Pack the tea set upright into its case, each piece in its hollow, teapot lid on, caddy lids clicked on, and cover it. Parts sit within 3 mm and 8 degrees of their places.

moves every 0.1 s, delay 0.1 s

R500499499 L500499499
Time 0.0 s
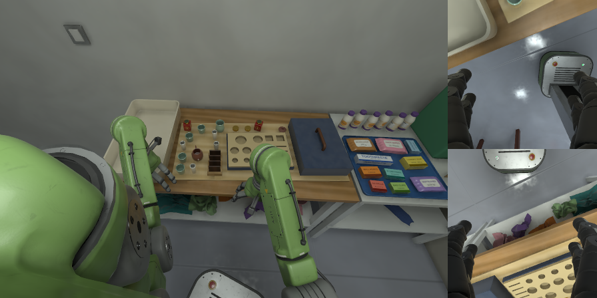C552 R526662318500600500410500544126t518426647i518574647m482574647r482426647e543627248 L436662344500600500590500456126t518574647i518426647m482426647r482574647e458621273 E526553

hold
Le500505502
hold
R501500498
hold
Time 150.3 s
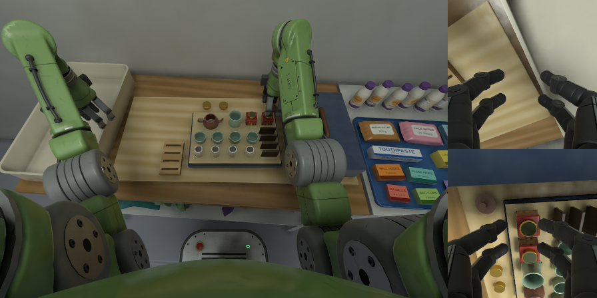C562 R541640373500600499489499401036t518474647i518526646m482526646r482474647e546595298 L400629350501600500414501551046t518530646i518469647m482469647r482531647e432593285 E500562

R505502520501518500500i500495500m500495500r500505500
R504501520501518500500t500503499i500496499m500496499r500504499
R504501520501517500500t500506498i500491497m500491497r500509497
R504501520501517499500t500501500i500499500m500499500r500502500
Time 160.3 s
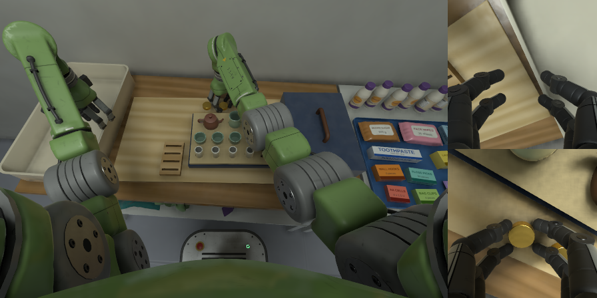C562 R499663390500600500413500450022t518482647i518520646m482520647r482480646e524597317 L400630350501600500414501551046t518530646i518469647m482469647r482531647e432594284 E500562

Rt500506500i500495500m500495500r500505500
Rt500501500i500495500m500499500r500505500
Ri500500499m500501500r500505500
Rt500504499i500497499m500496499r500503499
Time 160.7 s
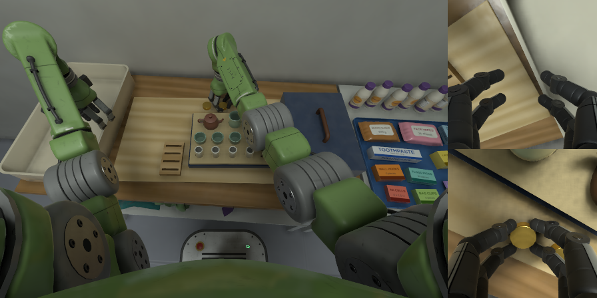C562 R499662390500600500413500450016t519485648i518517647m482518647r482485647e524597317 L400630350501600500414501551046t518530646i518469647m482469647r482531647e432594284 E500562

Rt500509497i500492497m500490497r500507497
Ri500491497m500489496r500506497
Rt500505498i500492498m500491497r500505498
R501498499m500492497
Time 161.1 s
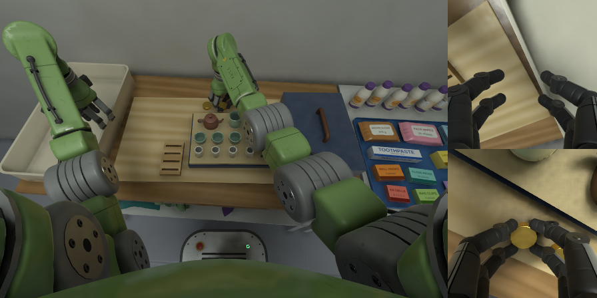C562 R499663390500600500413500450013t519487647i518517646m482516647r482486646e524597317 L400630350501600500414501551046t518530646i518469647m482469647r482531647e432594284 E500562

R502495498m500493498
R502486498
R501475498
R503464498
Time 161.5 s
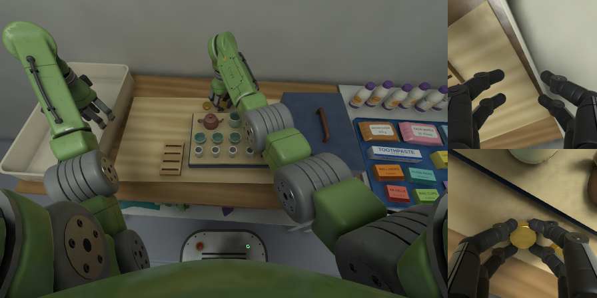C562 R499659390500600500413500450013t519487647i518516647m482516647r482486646e524596317 L400630350501600500414501551046t518530646i518469647m482469647r482531647e432593284 E500562

R507460494t499506497i500493497m500492497r500506497
R517465489500498500500t499507497i500492497m500491497r500507497
R530477482500496500500i500491496m500490496r500508497
R541490476499493500500i500491497m500490497
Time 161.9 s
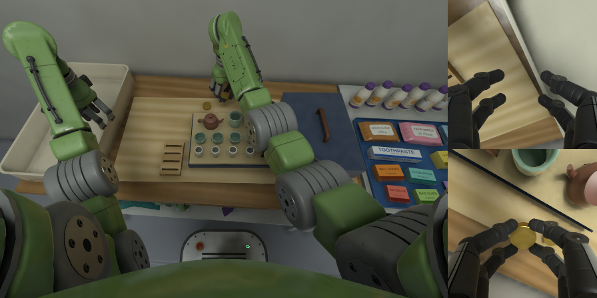C562 R503645387500600501414500449012t519487647i518516646m482516647r482486646e528597313 L400630350501600500414501551046t518530646i518469647m482469647r482531647e432593284 E500562

R545496473499491500500
R546499473499490499500
R546500473499490499500
R544501474498490499500
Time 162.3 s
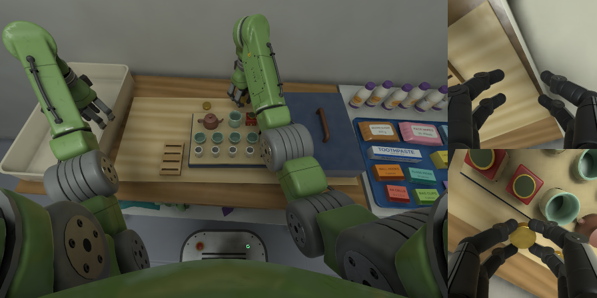C562 R521643377500600501421501438012t519487647i518515646m482516647r482486646e538603302 L400630350501600500414501551046t518530646i518469647m482469647r482531647e432593284 E500562

R543501474498491500500
R538501478499493500500
R528501484499496499500
R517500490
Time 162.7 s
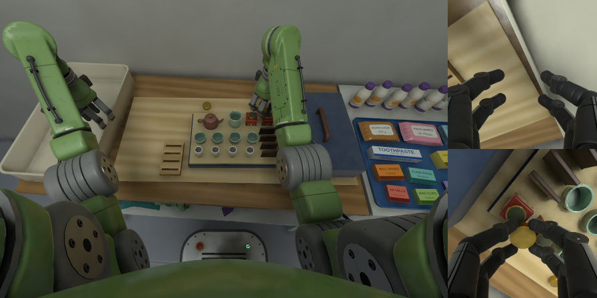C562 R537643368499600501429500430012t519487647i518515646m482516647r482486646e545605293 L400630350501600500414501551046t518530646i518469647m482469647r482531647e432594284 E500562

R508500495e503492497 Le500501501
hold
hold
hold
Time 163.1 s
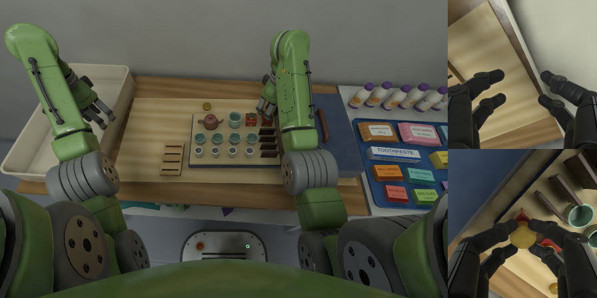C562 R540644366500600500429500429012t519487647i518515646m482516647r482486646e546604292 L400631350501600500414501551046t518530646i518469647m482469647r482531647e432595284 E500562

R501500499
R502501499
R502503499
R501504499
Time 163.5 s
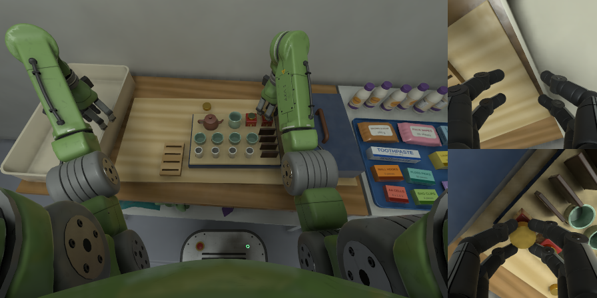C562 R540645366500600500429500429012t519487647i518515646m482516647r482486646e546604292 L400631350501600500414501551046t518530646i518469647m482469647r482531647e432595284 E500562

R500505499
R500504499
R501502499
hold
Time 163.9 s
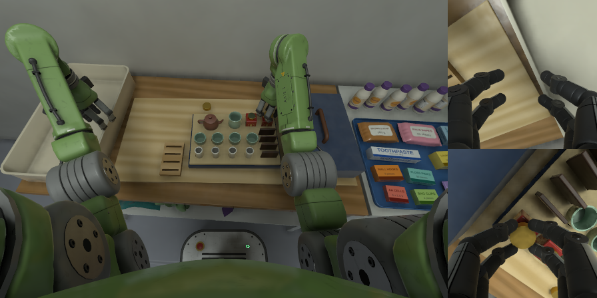C562 R540647366500600500429500430012t519487647i518515646m482516647r482486646e546606292 L400631350501600500414501551046t518530646i518469647m482469647r482531647e432595284 E500562

hold
hold
R500502499498500500500t499504498i501496498m501493497r501505498
R500504499496500499500m501493497r501505498
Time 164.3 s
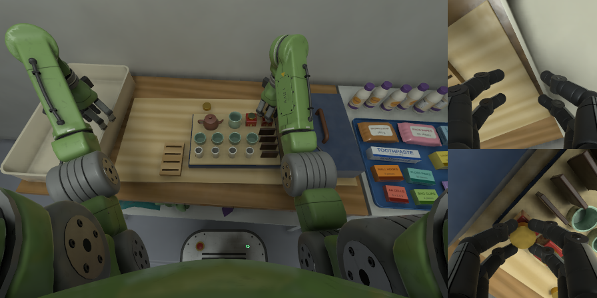C562 R540647366500600499429499430012t519487647i518515646m482516647r482486646e546605293 L400631350501600500414501551046t518530646i518469647m482469647r482531647e432595285 E500562

R500505500m501493497r501505498
R500505499i501495498m501493497r501506498
Rt499506498i501493498m501492497r501507498
R501502498i501492498m501491497r501507498
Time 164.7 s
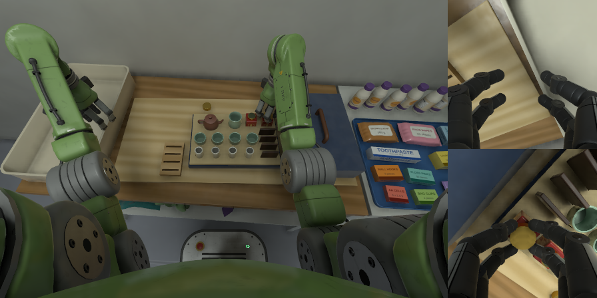C562 R540648366501600497429498430012t519487646i518515646m482516646r482485646e545605294 L400631350501600500414501551046t518530646i518469647m482469647r482531647e432595285 E500562

R501497499t499507498i501492498m501490497r501508498
R500491499i501493498m501490497r501508497
R500491499t499506499i501494499m501492498r501507498
R500495498t499504498i501495498m501493498r501505498
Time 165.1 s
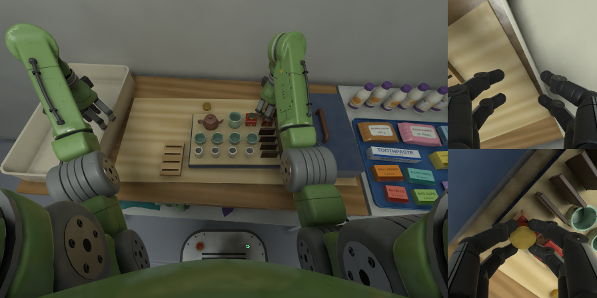C562 R540646366501600496429498430012t519487647i518516647m482516646r482486646e545603294 L400631350501600500414501551046t518530646i518469647m482469647r482531647e432595284 E500562

Ri501495498m501493498r501505498
Ri501495498m501493498r501505498
Ri501495498m501493497r501505498
hold
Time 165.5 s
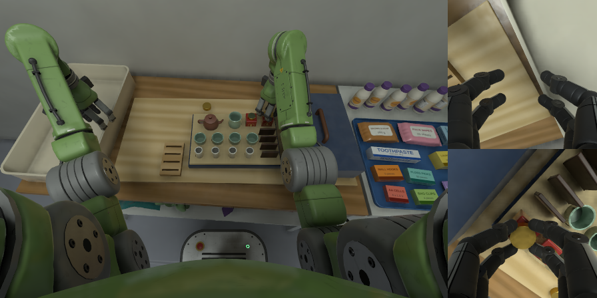C562 R540646366501600496429498430013t519487646i518516646m482516646r482485646e545603294 L400631350501600500414501551046t518530646i518469647m482469647r482531647e432595284 E500562

R501503499
R501506499
R501505498
hold
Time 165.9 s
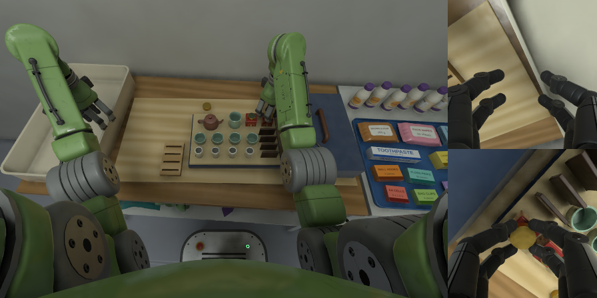C562 R540648366501600496429498430013t519487646i518516646m482516646r482485646e545604294 L400631350501600500414501551046t518530646i518469647m482469647r482531647e432595284 E500562

R500500499
hold
hold
R501499499t500504499i501496499m501495499r501504499 L514501506t500498501i500503500m500504500r500497500
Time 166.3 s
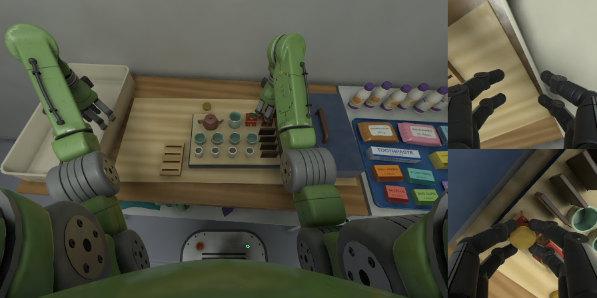C562 R540648366501600496429498430013t519487646i518515646m482516646r482485646e545605294 L400631350501600500414501551046t518530646i518469647m482469647r482531647e432595284 E500562

Rt500501500i500499500m500498500r500501500 L528504513t500496501i500505500m500505500r500495500
R501498499t500499500i500501500m500501500r500499500 L540506519t500500501i500502500m500502500r500499500
R501498499t500499500i500501500m500501500r500499500 L545506522t500495499i500507499m500507499r500493499
R501497499t500498500i500502500m500502500r500498500 L548506523t500498500i500502500m500501500r500499500
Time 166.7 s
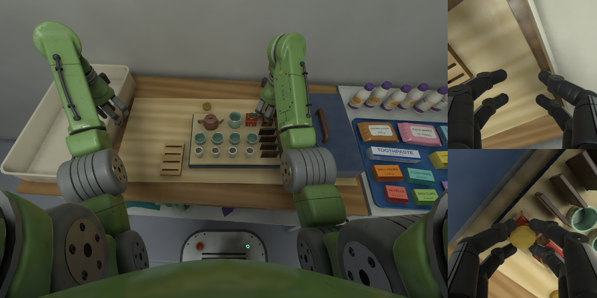C562 R540647366501600496429498430016t519485647i518517647m482517646r482484646e545604294 L417634358500600499414501551037t518527647i518474646m482475647r482526646e437596288 E500562

R502495498t500498500i500502500m500502500r500498500 L548506523
R507487497t500493500i500506500m500506500r500494500 L548506522
R515480495500501500500t500492500i500506500m500507500r500493500 L547506522m500499500
R530480491500506500500 L547506522
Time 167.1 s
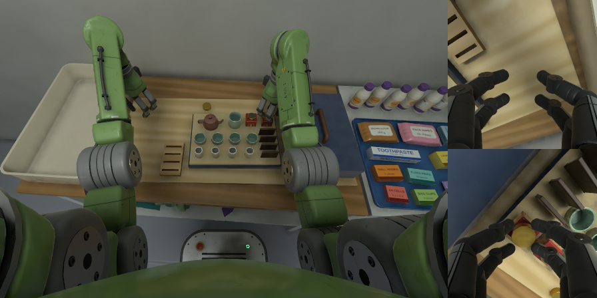C562 R543643365501600496429498430026t519479647i518521647m482522647r482479646e546601293 L434637367500600499414501551035t518526647i518474647m482474647r482526647e444596294 E500562

R542485488500511500500m500502500 L547506522
R546490487500515500500 L548506523
R544492488500518500500 L548506523
R542493488501519499500 L547506523
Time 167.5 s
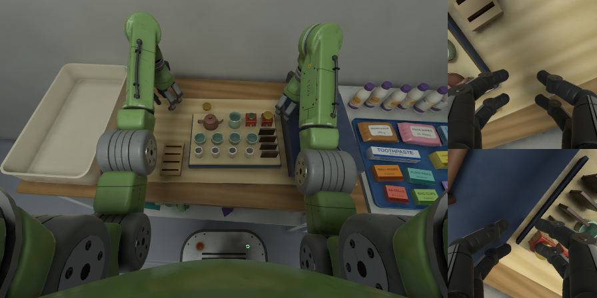C562 R563638360500600497414498449032t519476647i518524647m482524647r482476646e553599289 L456640378500600499414501551035t518526647i518474647m482474647r482526647e451594302 E500562

R541492488501519499500 L546507523
R540492487500518499500 L546507523
R540492488500518499500 L545506523
R541493488501519499500 L539505520
